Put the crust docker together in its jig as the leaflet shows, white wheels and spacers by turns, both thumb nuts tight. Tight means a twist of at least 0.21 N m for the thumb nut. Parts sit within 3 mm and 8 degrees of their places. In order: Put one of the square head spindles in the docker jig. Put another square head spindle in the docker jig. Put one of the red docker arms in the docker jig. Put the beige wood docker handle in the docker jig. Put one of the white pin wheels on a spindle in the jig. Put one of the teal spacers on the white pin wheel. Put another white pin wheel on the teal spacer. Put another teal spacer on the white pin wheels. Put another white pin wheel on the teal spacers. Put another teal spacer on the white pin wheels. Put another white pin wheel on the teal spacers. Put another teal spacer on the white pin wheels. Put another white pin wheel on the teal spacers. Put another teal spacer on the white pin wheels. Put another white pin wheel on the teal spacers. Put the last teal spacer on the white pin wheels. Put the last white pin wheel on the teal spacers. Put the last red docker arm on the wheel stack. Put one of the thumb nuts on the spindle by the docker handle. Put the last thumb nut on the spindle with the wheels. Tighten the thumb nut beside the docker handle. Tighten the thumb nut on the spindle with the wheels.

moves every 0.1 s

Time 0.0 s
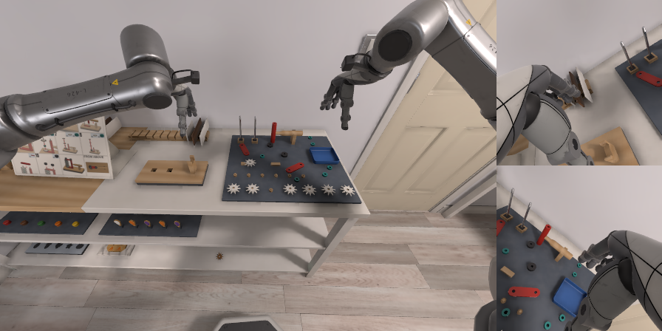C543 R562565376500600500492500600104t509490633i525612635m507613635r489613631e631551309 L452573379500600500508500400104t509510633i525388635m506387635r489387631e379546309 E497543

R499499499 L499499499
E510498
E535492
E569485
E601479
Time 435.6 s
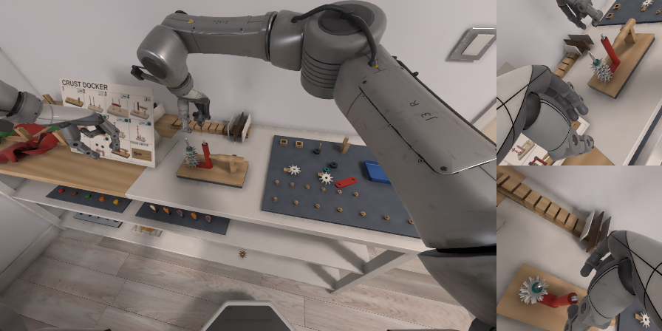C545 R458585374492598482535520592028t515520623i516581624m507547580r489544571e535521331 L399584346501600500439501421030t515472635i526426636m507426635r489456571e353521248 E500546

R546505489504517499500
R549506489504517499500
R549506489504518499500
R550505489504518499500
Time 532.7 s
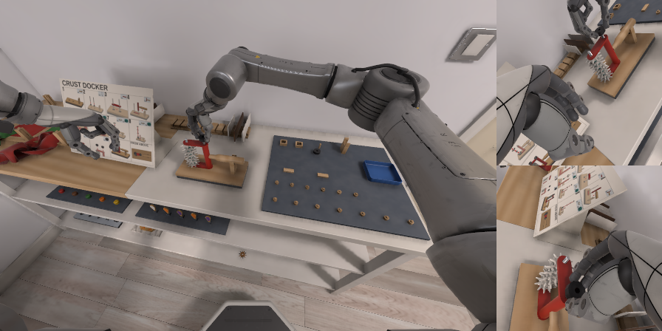C545 R461592373497600500421498562022t515531634i525569635m507570635r489547560e568543338 L399584346501600500439500421030t515472635i526426636m507426635r489456571e352521248 E500546

R500499499501500498500t496512497
R500499499501500497500t496511497
Rt496511497
R500500498500500499500t496512497
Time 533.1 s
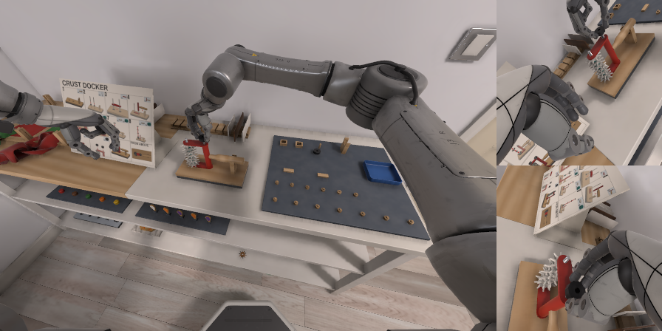C545 R461592373500600500421500562022t515531634i525569635m507570635r489547560e566542338 L399584346501600500439501421030t515472635i526426636m507426635r489456571e353521248 E500546

Rt496512497
R501500499t496512497
R501500499t496512497
R501501499t496512497
Rt496512497
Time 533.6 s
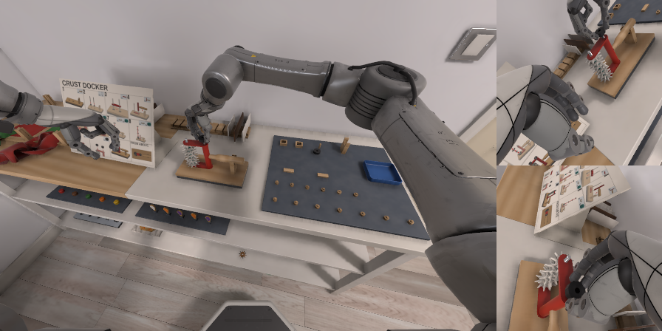C545 R461593373500600500421500562022t515531634i525569635m507570635r489547560e566542338 L399584346501600500439500421030t515472635i526426636m507426635r489456571e352521248 E500546

Rt496512497
Rt496512497
Rt496512497
Rt496512497
R501499499500501500500t496512497
R501499499500505500500t496512497
R501499499500510500500t496512497
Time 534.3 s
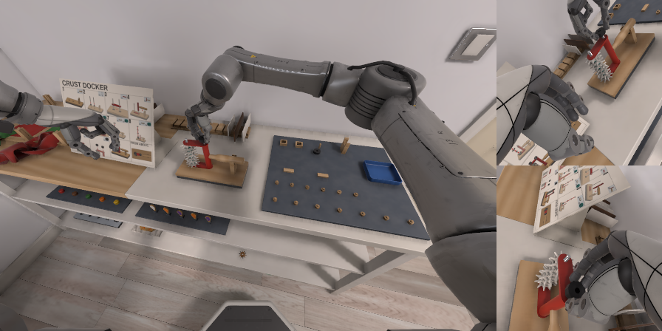C545 R461593373500600500423500564022t515531634i525569635m507570635r489547560e566541338 L399584346501600500439500421030t515472635i526426636m507426635r489456571e352521248 E500546

R501499499501515500500t496512497
R501499498501520500500t495512496
R500499498500525500500t496513496i499494498
R500499499500529500500t496515495i499493498m500493497
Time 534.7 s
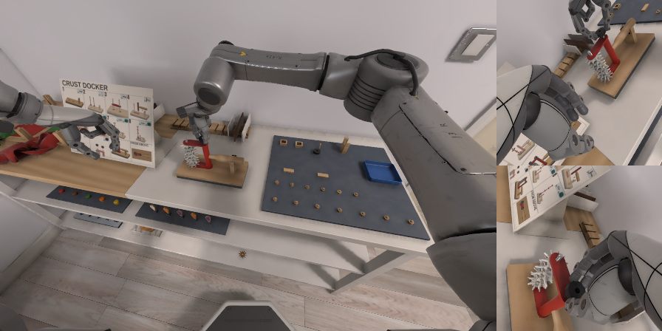C545 R461593373500600500444500583022t515531634i525569635m507570635r489547560e562536338 L399584346501600500439500421030t515472635i526426636m507426635r489456571e352521248 E500546

R501499500500531499500t496516495i499492498m500492497
R500498500501531499500t496517495
R500499499501531499500t496516495
R501499499501530500500t496516495
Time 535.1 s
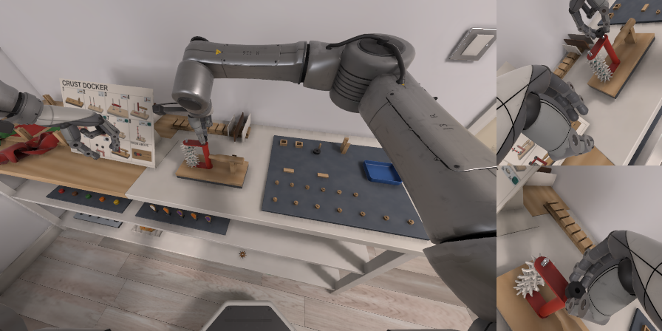C545 R461593373500600500485500599022t515532634i526569635m507570635r489547560e551530336 L399584346501600500439500421030t515472635i526426636m507426635r489456571e353521248 E500546

R501499499500531500500t496516495
R501499499500531499500t496516495
R501499499500531499500t496516495
R501499500500531499500t496516495
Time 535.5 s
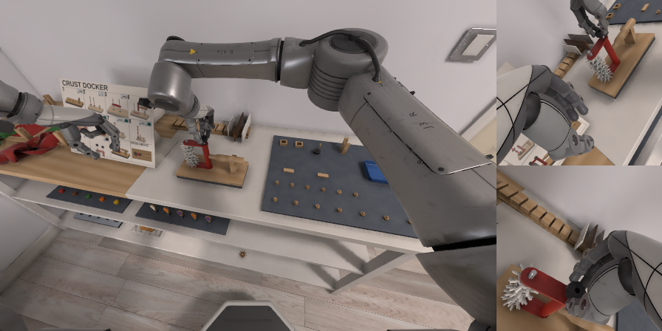C545 R461593373500600500529500596022t515532634i526569635m507570635r489547560e539529334 L399584346500600500439500421030t515472635i526426636m507426635r489456571e353521248 E500546

R501499500500531499500t496516495
R501500499500530499500t496516495
R501500499500530499500t496516495e465503489
R501500499500531500500t496516495e464500486
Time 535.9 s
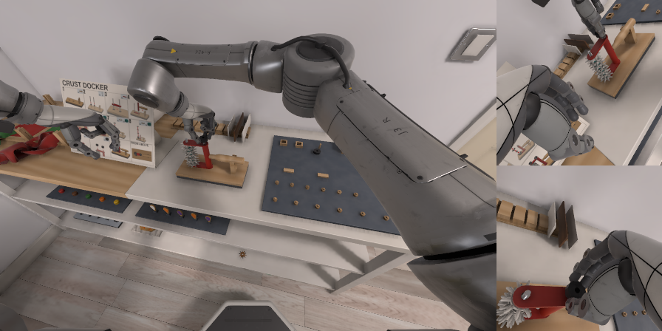C545 R461594374500600500567500574022t515532634i526569635m507570635r489547560e527530331 L399584346500600500439500421030t515472635i526426636m507426635r489456571e353521248 E500546

R501499499500531500500t496516495e463501485
R501499499500529500500t496516495
R502499499500525499500t495516495
R502500499500520499500t495516495e473510486
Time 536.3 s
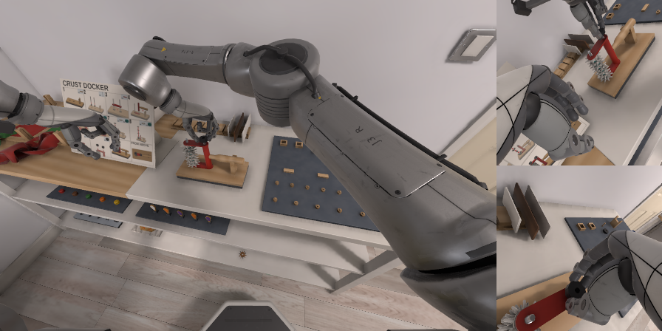C545 R461594374500600500592500540022t515532634i526569635m507570635r489547560e514532325 L399585346501600500439501421030t515472635i526426636m507426635r489456571e353521248 E500546

R502499499501515500500t495516495
R501498498501510500500t495516495
R502499498500505500500t495515496
Rt496511497i499495498m500494498
